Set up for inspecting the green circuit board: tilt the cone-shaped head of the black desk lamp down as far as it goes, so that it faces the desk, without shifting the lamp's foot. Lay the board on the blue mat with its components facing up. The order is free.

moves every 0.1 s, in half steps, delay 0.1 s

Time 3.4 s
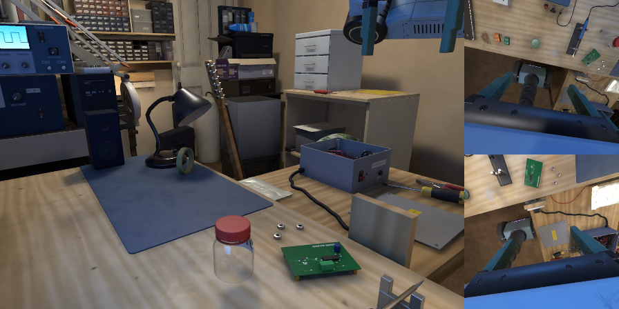C516 R565498375500600500445500583110e576477440 L584478290500600500444500583110e639453250

hold
R496508496499502501500
R486520491500506503496 L500500500
R474538484500512506500
R460558472497516508496
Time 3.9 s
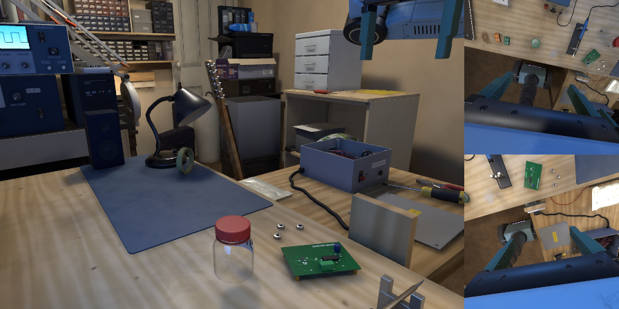C516 R563501373498600500447499585106e576478439 L584478290500600500444500583110e639453250

R450574464494520511500
R446580463495522513500
R443582463495524513500
R442584461494524514495
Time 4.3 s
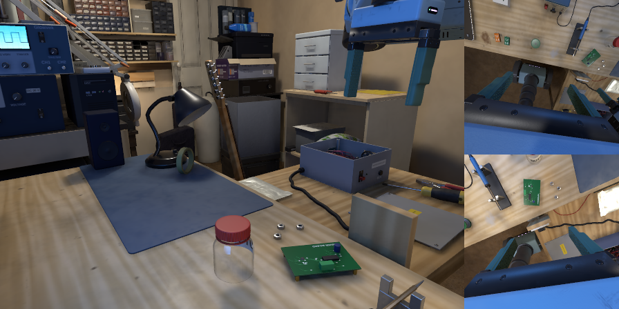C516 R550519365489599498463498593103e574483435 L584478290500600500444500583110e639453250

R443584463494524514500
R445586461494522514500
R449586463495520513500
R453590467497516508500
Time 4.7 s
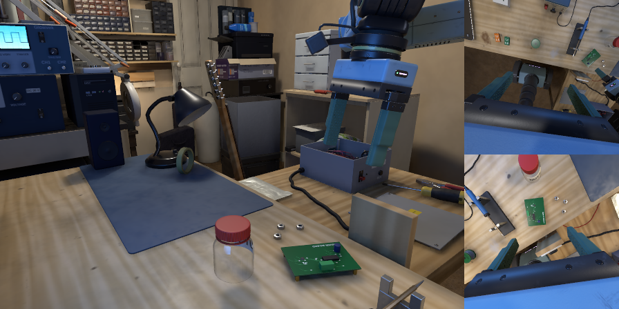C516 R540535358481598497477499597098e571489431 L584478290500600500444500583110e639453250

R458590473498512507500e488530470
R464586476497508506497
R474568481
R485548490
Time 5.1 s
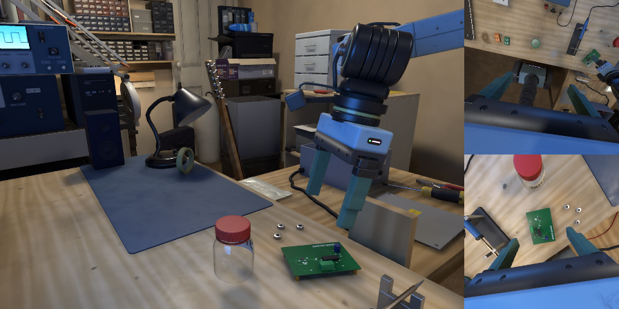C516 R531554352477597497485500599095e568496424 L584478290500600500444500583110e639453250

R492526494500500503500
R497512497
R499504499
hold
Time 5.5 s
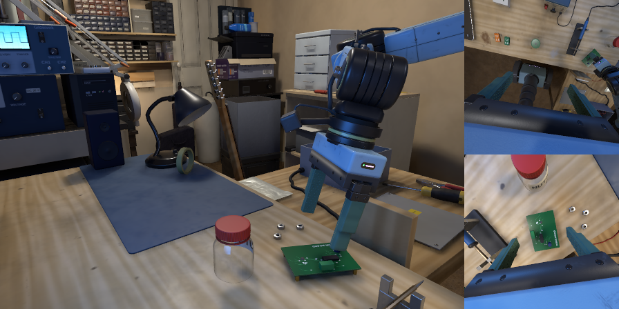C516 R530559351476597497486500599095e568499422 L584478290500600500444500583110e639453250

hold
R500502500
R499514501
R499530501
R499548501500502500500
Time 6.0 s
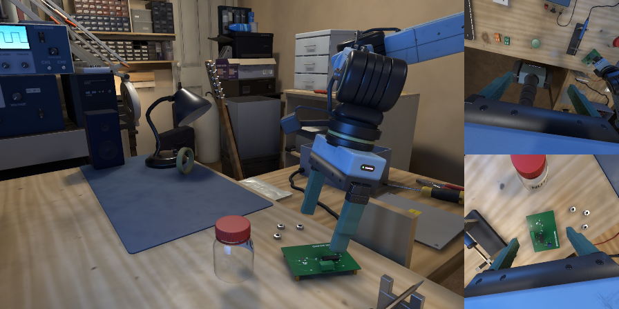C516 R529561351476597497486500599095e568500422 L584478290500600500444500583110e639453250

R499560501
R499552501
R499536501
R500518500
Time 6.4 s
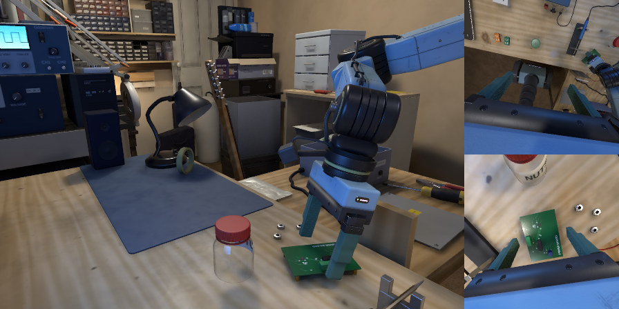C516 R529571351476597497487500599095e569504420 L584478290500600500444500583110e639453250

hold
R500500500
R500500500499500499491
hold
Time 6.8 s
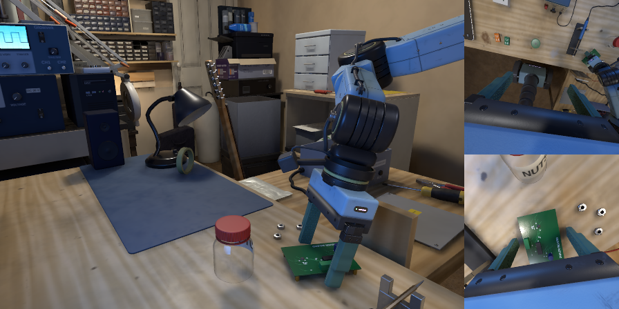C516 R529574351476597497486500599095e569505420 L584478290500600500444500583110e639453250

R500502500
hold
hold
R500500500500500500478
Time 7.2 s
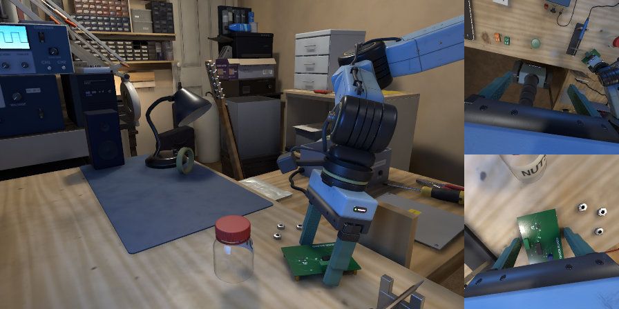C516 R529574351477597496487501599086e569505420 L584478290500600500444500583110e639453250

hold
hold
R500498500500500500492
hold
R500486500
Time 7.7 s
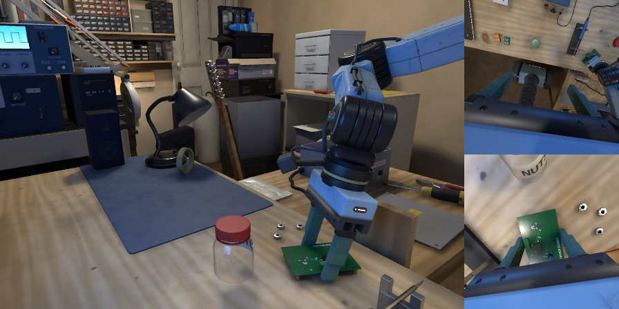C516 R529574351477597496486500599069e569505420 L584478290500600500444500583110e639453250

R500472500
R500452500
R500434500
R499426501
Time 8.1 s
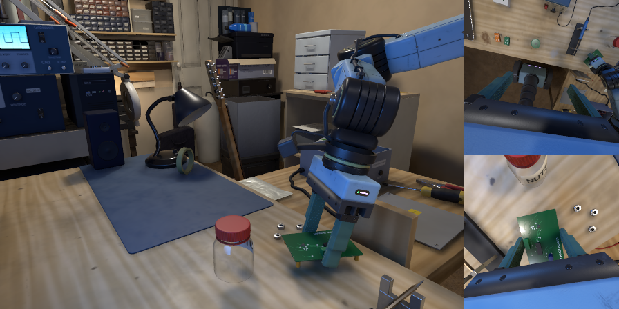C516 R529566351476597496486501599069e569503421 L584478290500600500444500583110e639453250

R499428499e493468504
R500446500
R500464500
R500482500
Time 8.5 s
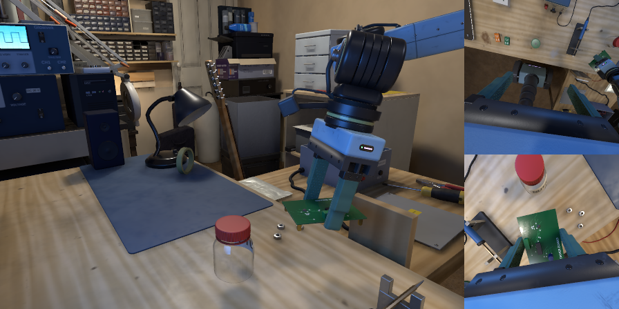C516 R529553351476597496486500599069e568497423 L584478290500600500444500583110e639453250

hold
hold
R490500512
R479500528500502500500
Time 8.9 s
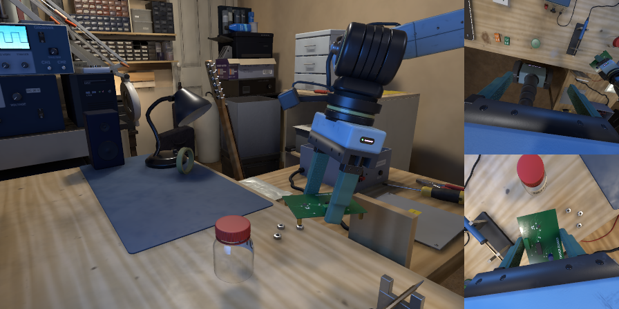C516 R529551351477597496486500599069e568496423 L584478290500600500444500583110e639453250

R463500548
R450498566501504501500
R441498577
R439498582500504500500
